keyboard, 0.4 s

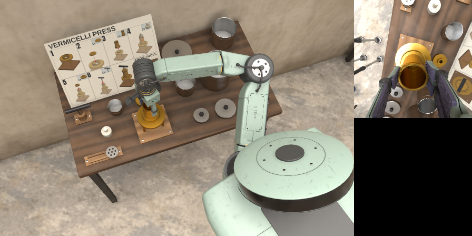R -102 1243 581, 0 100 0, -56 0 83, 51. Base. Camera 1419, 0 92 40, 100 0 0

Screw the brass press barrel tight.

> d1 e51 x10
